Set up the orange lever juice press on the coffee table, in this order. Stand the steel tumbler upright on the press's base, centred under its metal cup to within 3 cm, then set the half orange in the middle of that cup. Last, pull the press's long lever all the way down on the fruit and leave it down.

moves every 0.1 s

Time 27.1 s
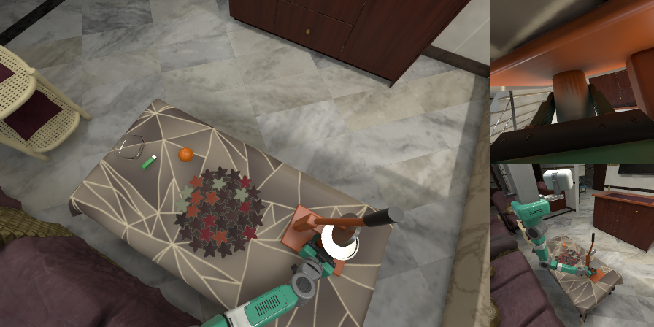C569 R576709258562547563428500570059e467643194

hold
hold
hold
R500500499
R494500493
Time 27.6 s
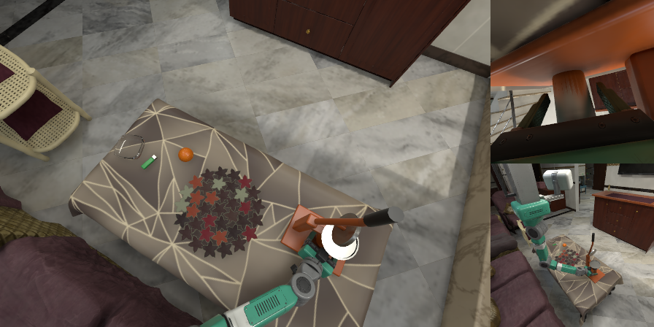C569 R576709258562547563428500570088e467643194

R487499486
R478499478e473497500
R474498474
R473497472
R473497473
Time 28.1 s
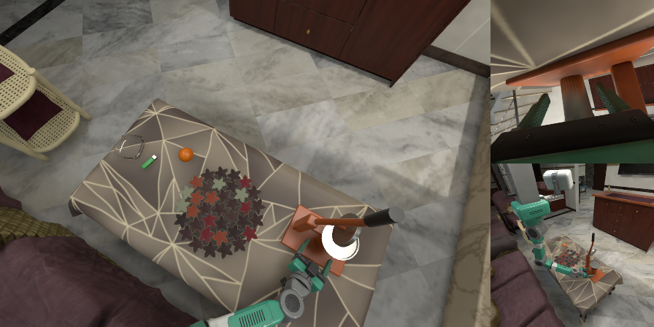C569 R565708246562547563428500570088e455641193

R477498476
R483499482
R491499490
hold
hold
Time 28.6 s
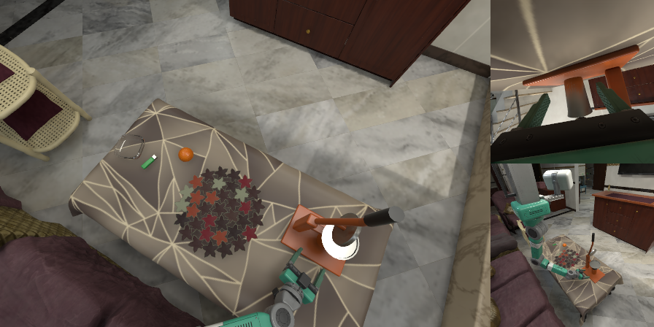C569 R559707240562547563428500570088e447639191

hold
hold
B500501500
B500509500
B500524500
B500541500
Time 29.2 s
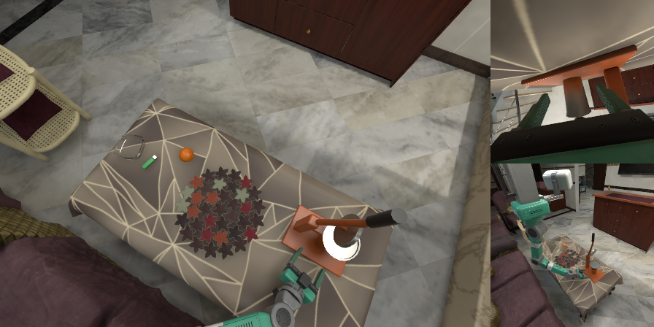C569 R560707239562546563428500570088e447639192

B500552500
B500554500
B500547501
B500535501
B500518500
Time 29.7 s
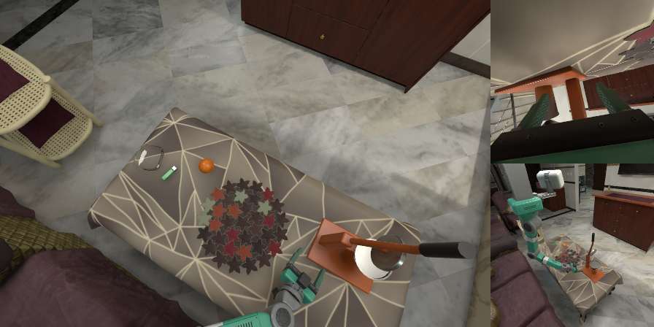C569 R559708240562547563428500570088e446639192

hold
hold
hold
hold
hold
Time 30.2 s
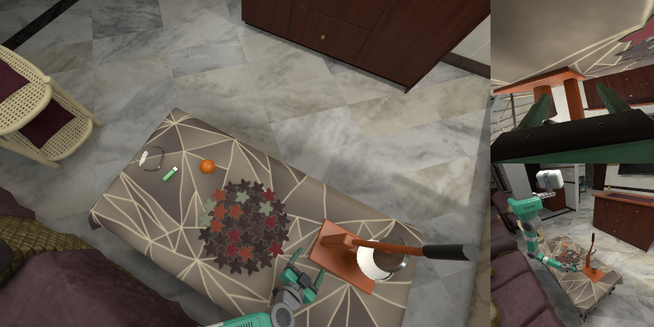C569 R559707240562547563428500570088e447639191

hold
hold
hold
R490499508499498501500
R480497518498495501500
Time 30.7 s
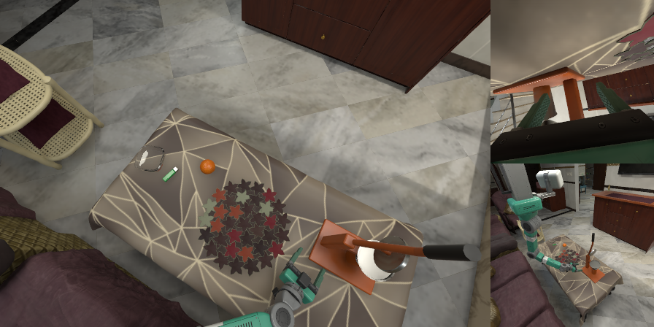C569 R558707241561547564428500569088e446639191

R466496529498493502500
R458495535497491503500
R454494538497490503500e478491500
R455494539497490503500e479491502
R455494539497490503500e481491503
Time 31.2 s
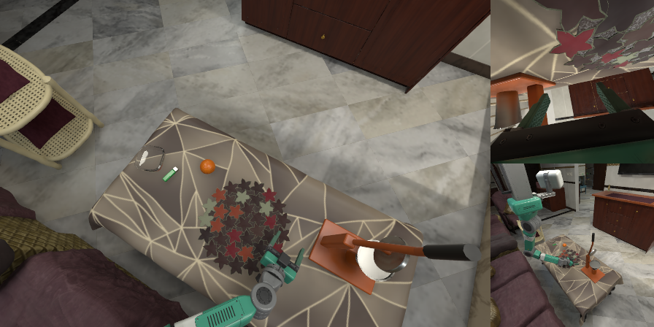C569 R541705255551552569419500559088e437635191

R454494539496490502500e482491503
R454494539496489502500e483491505
R454494539496489502500e484491507
R455494539496490503500e485491509
R455494538496490502500e486491510
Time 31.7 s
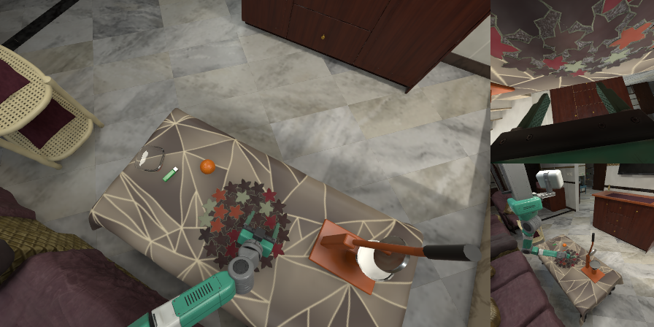C569 R516702276535559572410501543088e428630194

R453494539496490502500e486491512
R454494538496490502500e487490513
R454494539496489502500e488490515
R454493538496489502500e488490517
R454494538496490501500e488490518
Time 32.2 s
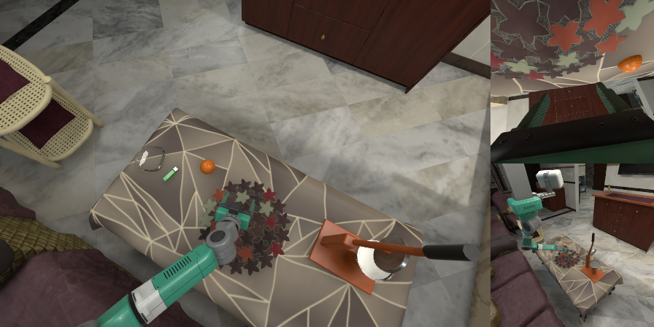C569 R493699295520566573404500526088e422625201

R454494538496490501500e489489519
R453494538495489501500e490488521
R454493538495489501500e491487523
R455495538496490501500e492487524
R456499538496491501500e495488526
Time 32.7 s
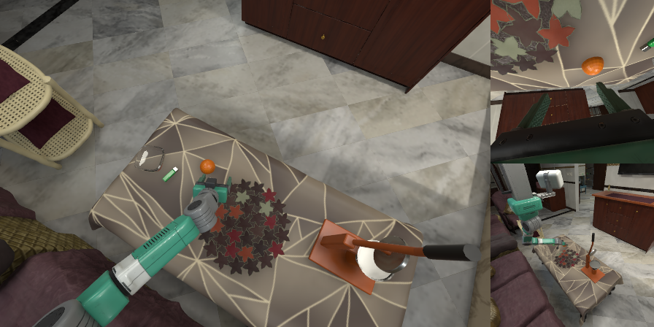C569 R471696314507571570400500509088e417619212

R462508537496492501500e502492527
R470518534497493500500e510497528
R484524526
R493525516499498500500
R499516507
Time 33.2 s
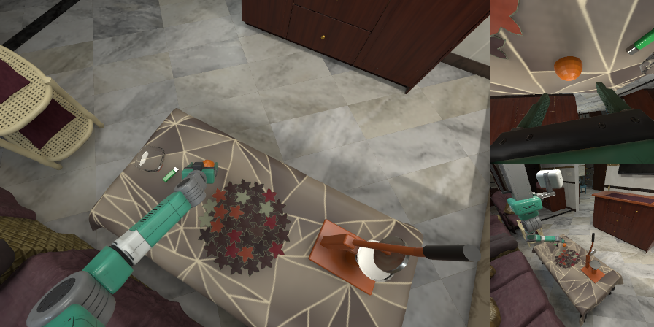C569 R458704329500574567400501500088e421618224

R500507502
hold
hold
hold
hold
hold
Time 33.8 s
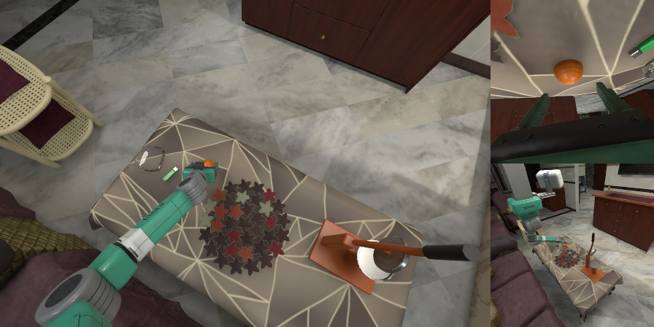C569 R458706330500574567400500500088e422619224

R501500499
hold
hold
hold
R500508503
R500516506
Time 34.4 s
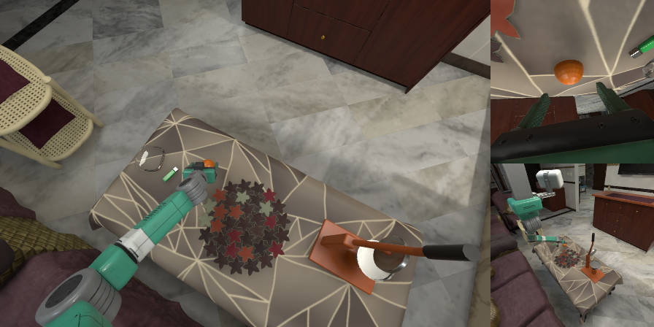C569 R458706329500574567400500500088e423619225

R501522507
R501522507
R500520504
R500517503
R500510501
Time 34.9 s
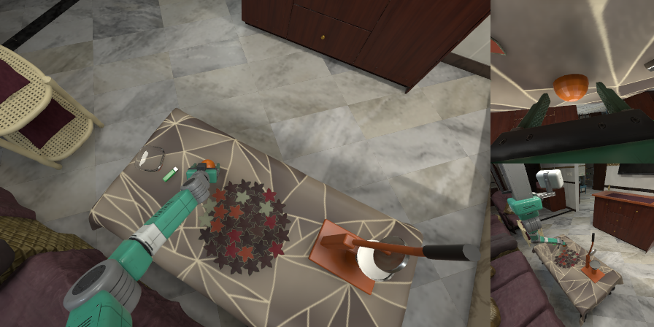C569 R459716332500574567400500500088e431623228

hold
hold
hold
hold
R500500500500500500467
hold
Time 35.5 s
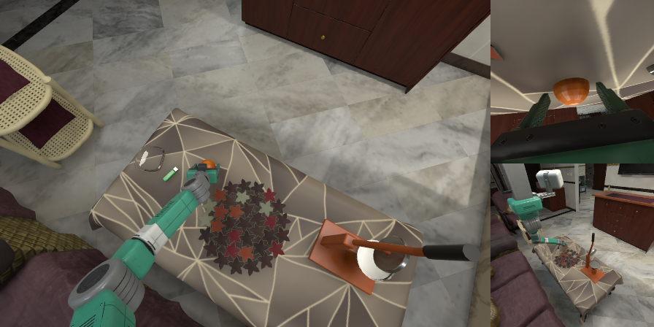C569 R458718333500574567400500500076e432624228

hold
hold
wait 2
R500492500
R501480499
R506468494e479491491
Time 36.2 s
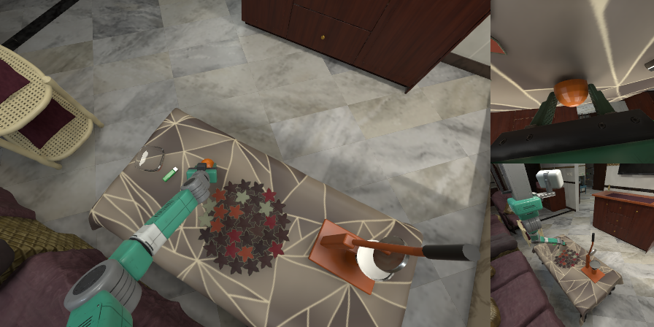C569 R459716332500574567400500500059e429623228

R515461486e478492486
R528465476e484498480
R538473468e494506477
R544482463e502512476
R546485460e506513477
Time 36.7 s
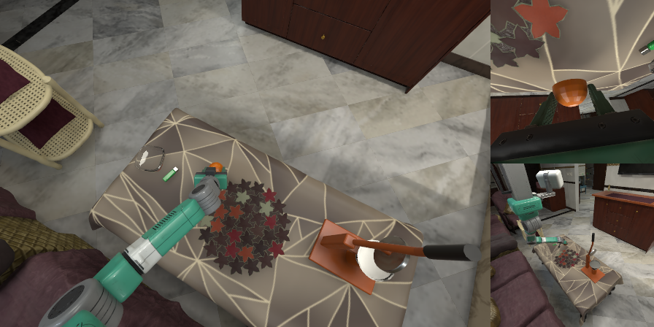C569 R472700320500574567400500500059e423622218

R546486459e508512479
R545486459500501500500e509511483
R545486459e509510485
R544486458500501500500e509509488
R543485457500501500500e510508490
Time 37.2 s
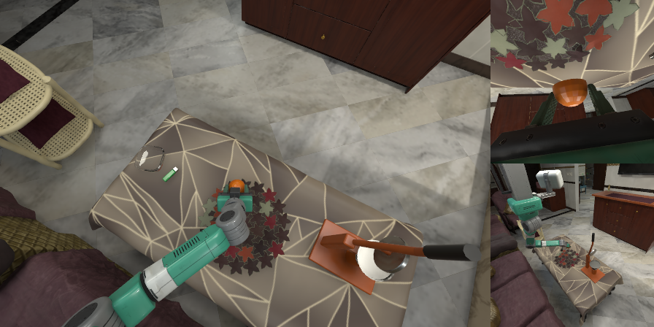C569 R494693300501574567400500501059e427627209

R543484456500502500500e511508492
R542483456500502500500e511508493
R541483455500503500500e513509495
R540483455500503500500e514509497
R538483454500503501500e515509498
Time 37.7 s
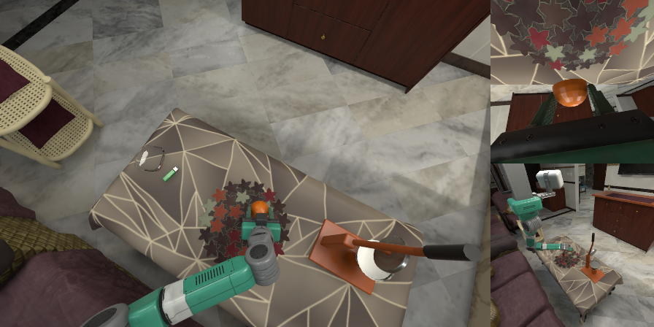C569 R514684278503574567400500505059e432631206

R539482454501503500500e518509499
R539482454500503500500e521510499
R540482455500503500500e526512498
R542483457500503500500e533514496
R545485460e540515494
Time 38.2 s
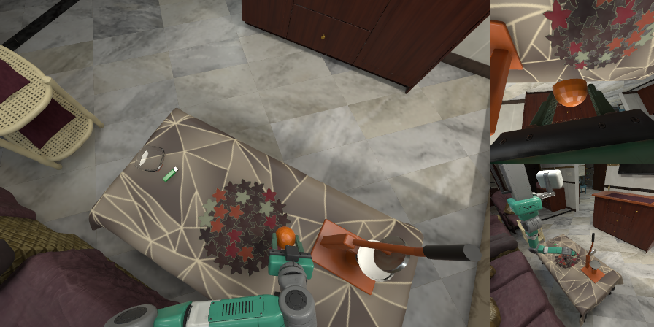C569 R533675256506574567400500510059e443637205

R548486461e547516491
R550487464e552514487
R552488467500499500500e556512484
R553489471500498500500
R555491474500498500500
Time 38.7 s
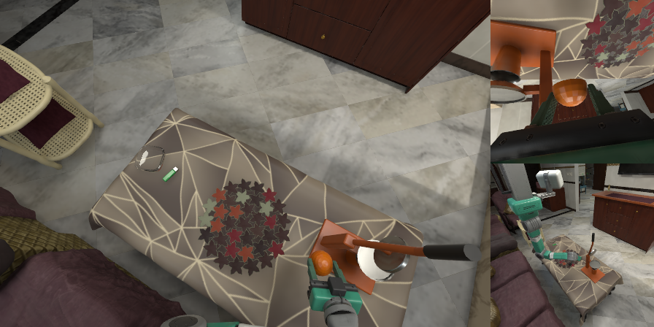C569 R557669239506574567400500509059e469643199

R557492476500497500500
R557493478500497500500
R558494480499496499500
R558495481499496499500
R554498490500496499500
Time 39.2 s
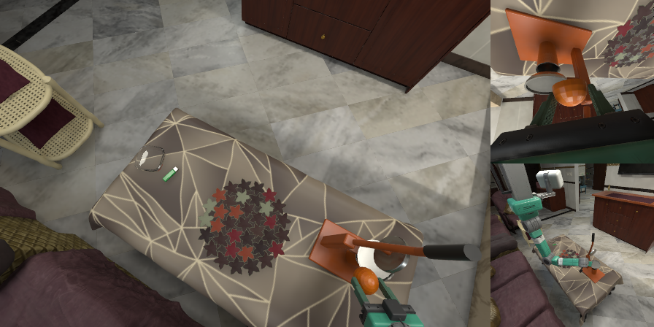C569 R585666228501574567400499502059e500640188

R547504505500497500500
R533511520
R516514528
R503512524
hold
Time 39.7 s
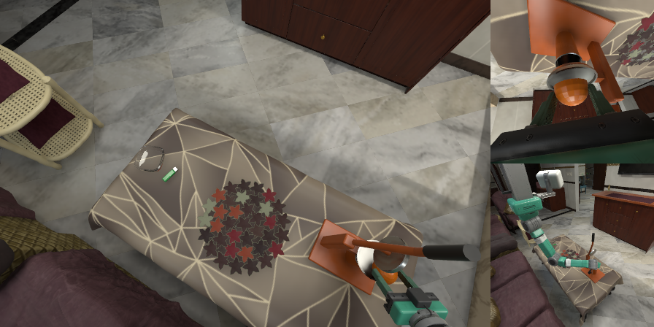C569 R600669234499574567400499499059e514634187

R499502504
hold
hold
hold
hold
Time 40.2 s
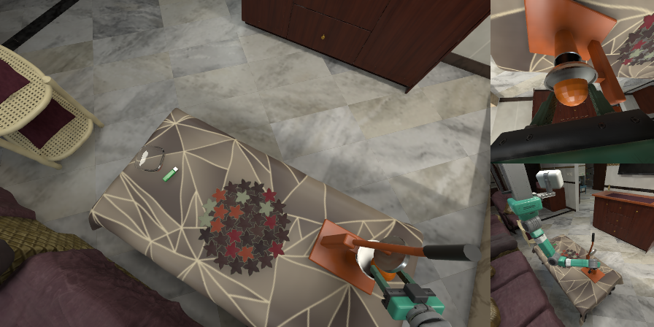C569 R599670236499574567400499499059e514634187

R500506507500499500500
R500512515
R500516515
R500516510500500499500
R500511503
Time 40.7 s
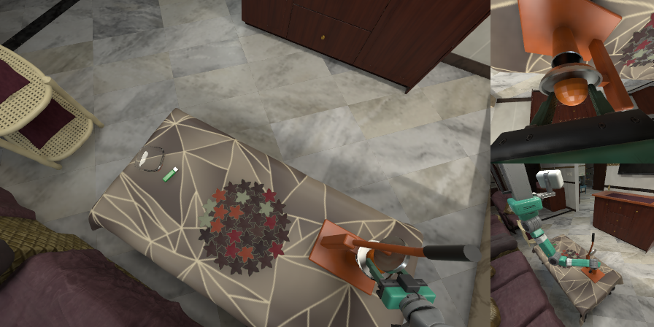C569 R599676241499574567400500498059e515634189

hold
hold
R499501500500500500514
hold
hold
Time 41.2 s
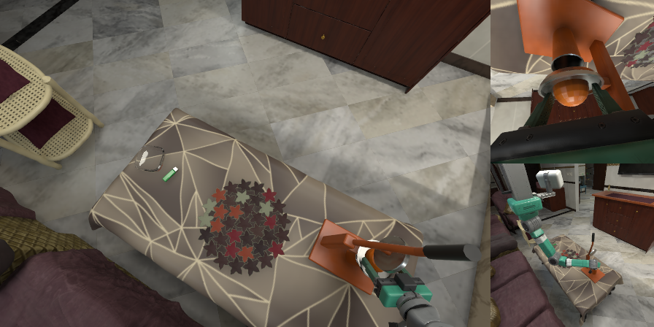C569 R599677241499574567400500498073e514634189

hold
R500498500e501499496
R500488498
R499476495
R492469490503502500500
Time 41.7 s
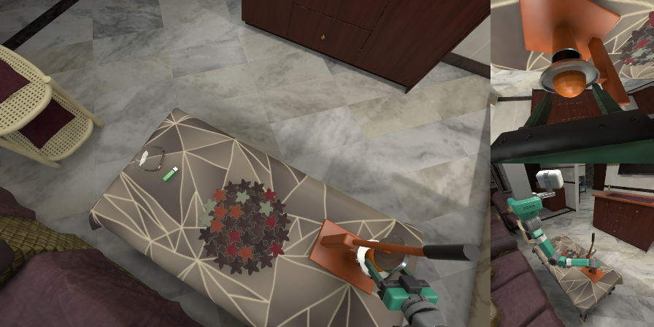C569 R599671240499574567400500499073e514634187

R482469485507505500500
R469476479512509500500
R462482477515511500500
R462482478517511499500
R467476482518511498500
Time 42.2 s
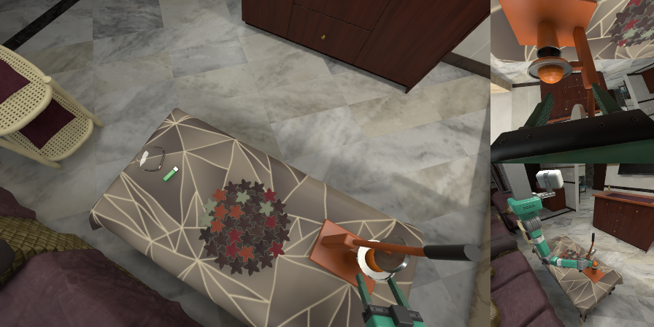C569 R584659230512558581401501515073e495641189

R475466488518511497500
R483456496517511497500
R493446504517510496500
R500441510516509496500
R504438513517509495500
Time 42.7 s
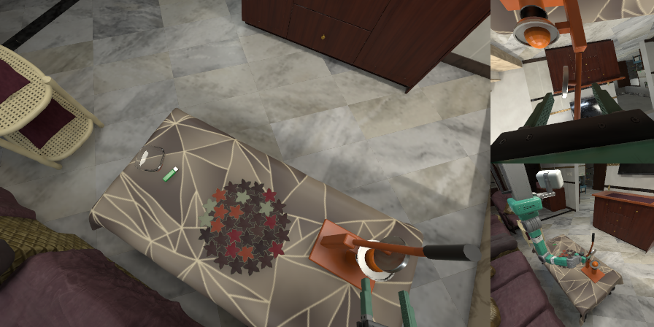C569 R579635230530533589405500532073e480643193

R505438514517509494500
R504442514518510493500
R504447515517510492500
R507457521515509493500
R512466527512507494500
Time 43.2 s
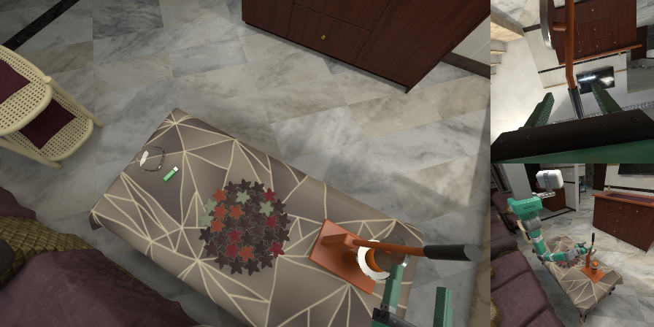C569 R582610239546506588411500547073e476643195

R517479531508504496500
R518489531504503498500
R517497529
R513500525
R508500515
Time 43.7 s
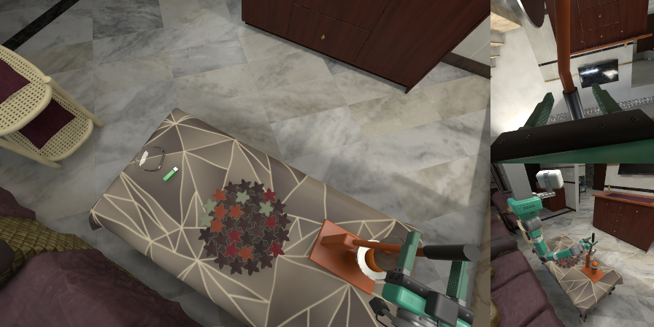C569 R589606251549500587413500549073e482643194

R503501507
hold
hold
hold
R501500500500500500460
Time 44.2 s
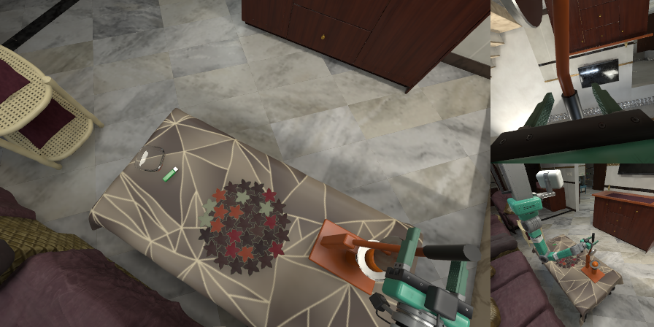C569 R589606253549500587413500549073e482643194

R500500500500500500460
R500500500500500500460
R500500500500500500463
hold
hold
R504501497502500502500
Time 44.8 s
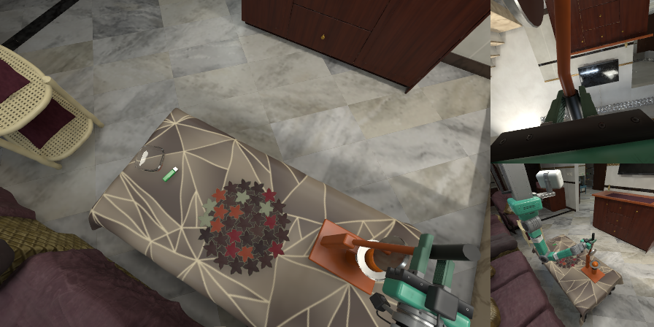C569 R590606253550500587413501550026e482643194

R513503493504500506500
R523507487507500511500
R532511482509500516500
R536515480510500518500
R537518479511500519500e527495487
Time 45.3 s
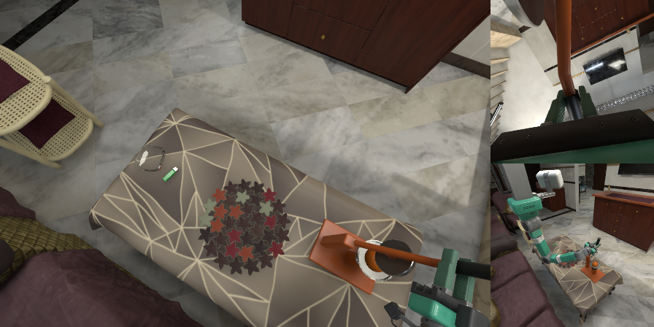C569 R603611246549500587415476547026e492642191

R535521480511500519500
R533524480511501519500
R532526483510501519500
R530529484510501519500
R528532484510500519500
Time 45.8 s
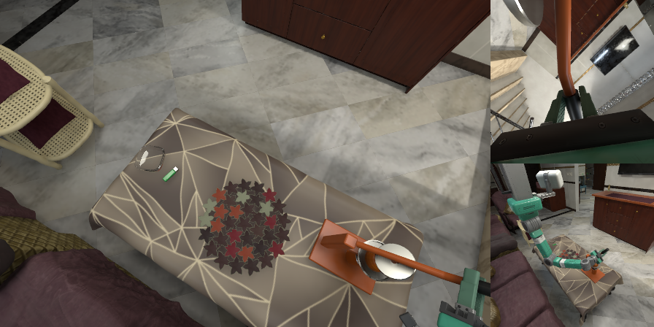C569 R619624237549499587428443540026e503638186

R526534485510500520500
R524536487510501520500
R521537488509501519500
R518535490508501518500
R514530493507500515500
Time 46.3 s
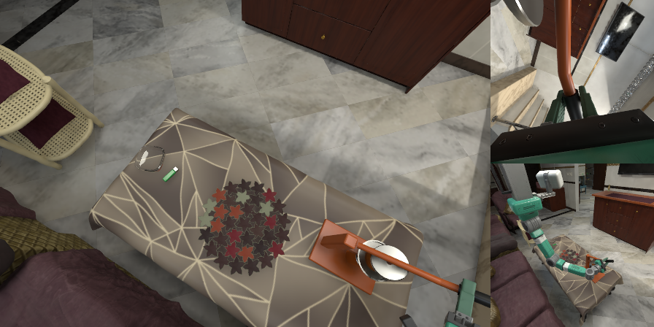C569 R629641231550498587448419528026e513634184

R510525495505500513500
R507520496504500510500
R505516497502500508500
R503514499501500506500
R501514500501500504500
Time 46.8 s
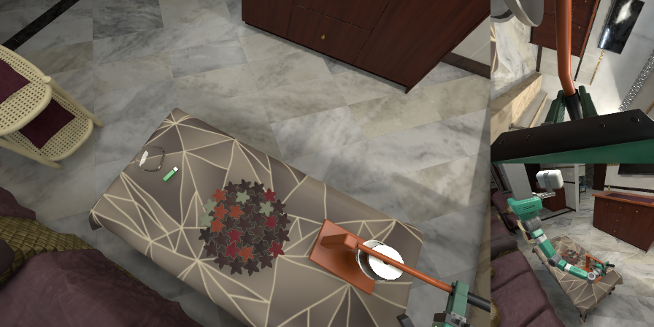C569 R631649229550498587458412522026e517632183

R501514500501500504500
R500515501
R500516500500500503500
R499515501
hold
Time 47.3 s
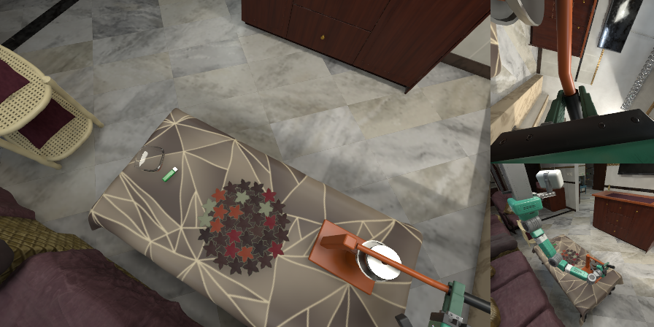C569 R632651229549498587460410520026e519631183

R498513501499501502500
hold
R498512501
hold
R498512501499501502540
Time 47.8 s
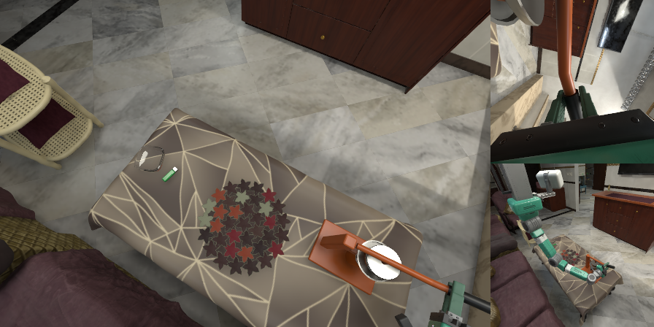C569 R632652229549498587461410520026e519631183

R498508501498501501500
R497501502498501500500
R498490501498500498500e495501496
R500486500
R501489499499500498500
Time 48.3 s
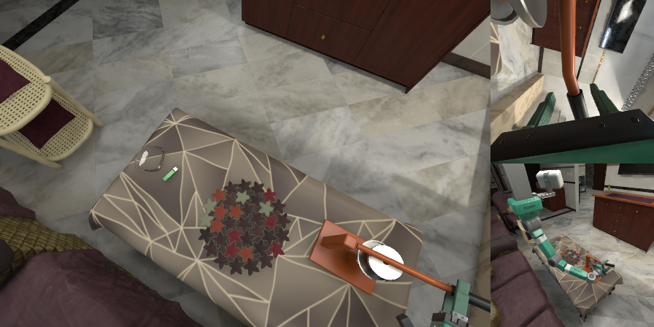C569 R632650229550500587460411523066e518632182

R499494500
R495497496
R491498486
R485498474
R481497465
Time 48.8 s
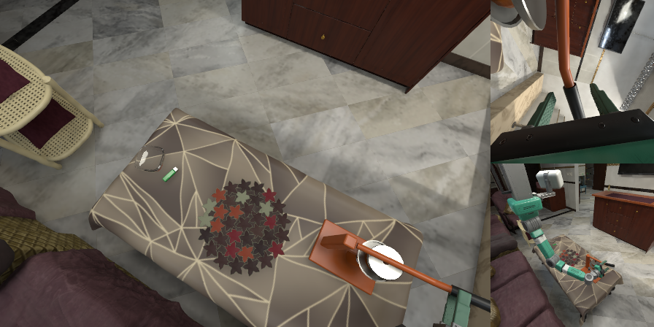C569 R627648222550500587459412523066e514634182

R478495461
R478492461500500499500
R481491466
R485492475
R491494485
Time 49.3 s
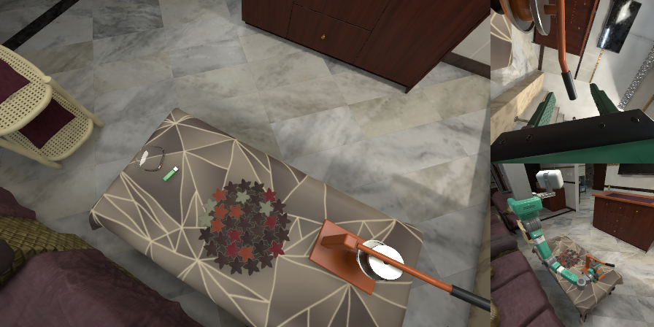C569 R618644206550500586459412524066e506637179

R496497493500499500500
R499500499
hold
hold
hold
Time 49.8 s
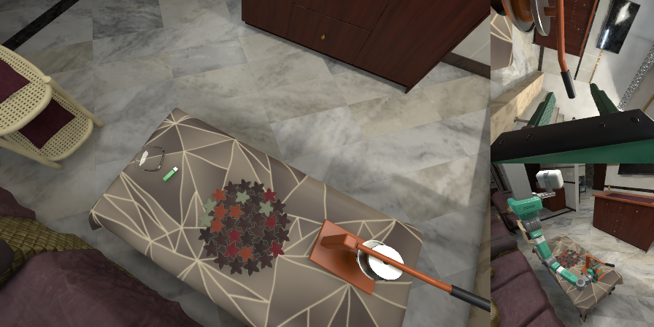C569 R618644205550500587459412523066e506637179

hold
hold
hold
hold
hold
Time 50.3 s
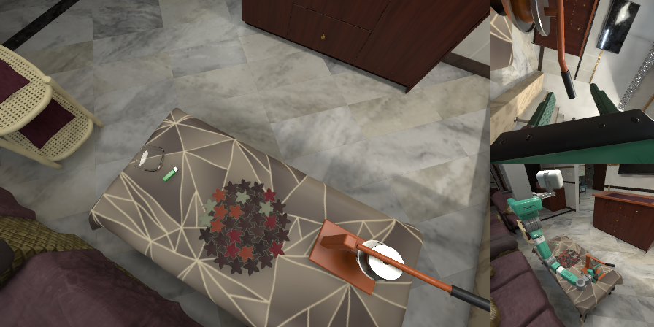C569 R618644205550500587459412523066e506637179

hold
hold
hold
hold
hold
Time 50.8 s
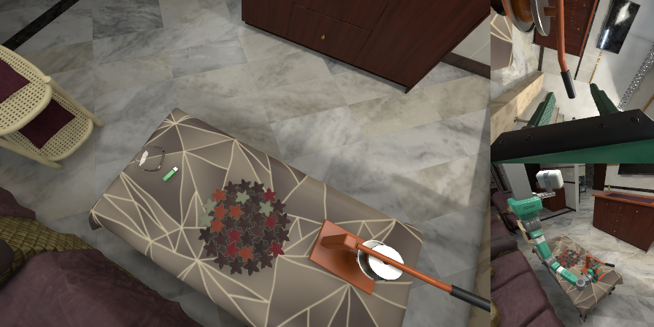C569 R618644205550500587459412523066e506637179

done
